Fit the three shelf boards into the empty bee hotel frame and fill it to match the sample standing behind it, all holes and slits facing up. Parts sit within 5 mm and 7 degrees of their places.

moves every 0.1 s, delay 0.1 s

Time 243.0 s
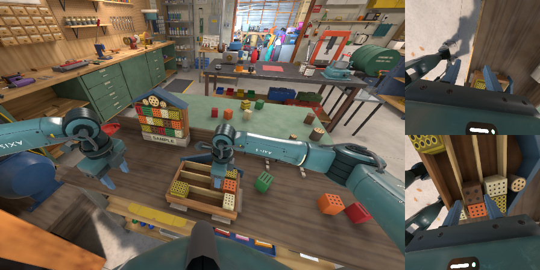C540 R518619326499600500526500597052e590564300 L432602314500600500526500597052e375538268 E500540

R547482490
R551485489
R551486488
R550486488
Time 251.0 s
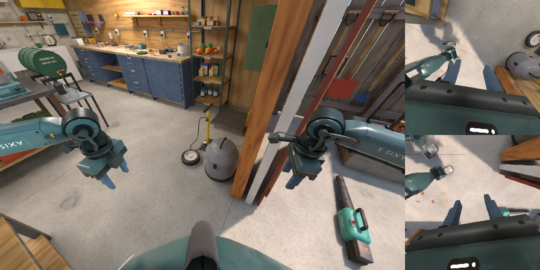C540 R569602315500600500526500597052e626550275 L432602314500600500526500597052e373538268 E500540

B572502582
B573502582
B576502584
B576502585
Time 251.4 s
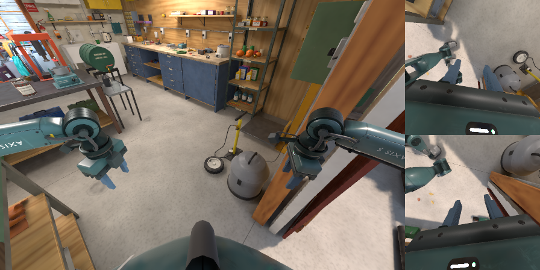C540 R569602315500600500526500597052e626550276 L432602314500600500526500597052e373538268 E500540

B577502585
B577502587
B577502587
B578502588
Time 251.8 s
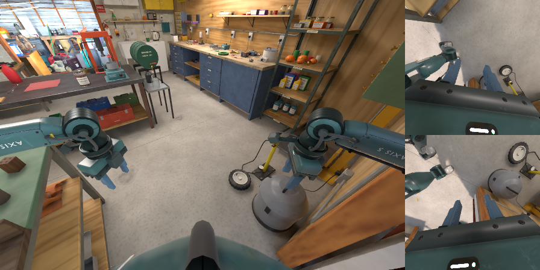C540 R569602315500600500526500597052e626550276 L432602314500600500526500597052e373538268 E500540

B578502587
B578502587
B578502587
B577502586
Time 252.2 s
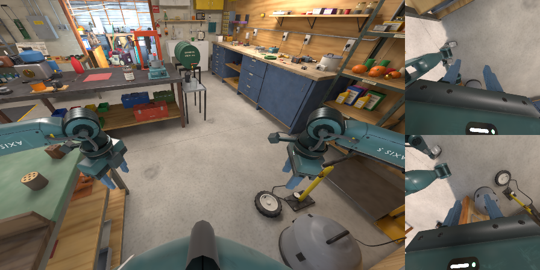C540 R569602315500600500526500597052e626550276 L432602314500600500526500597052e373538268 E500540

B574502583
B572502581
B571502580
B568501577
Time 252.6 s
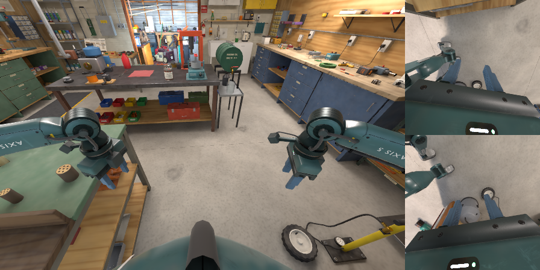C540 R569602315500600500526500597052e626550275 L432602314500600500526500597052e373538268 E500540

B566501573
B562501570
B560501567
B556500563
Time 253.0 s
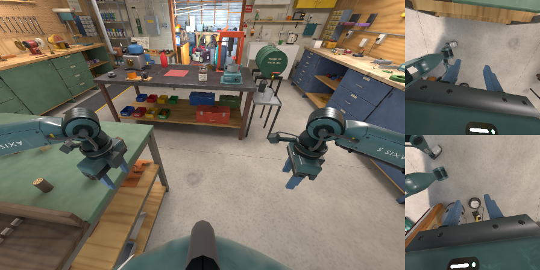C540 R569602315500600500526500597052e626550274 L432602314500600500526500597052e373538268 E500540

B553500559
B550500557
B546500552
B542499547
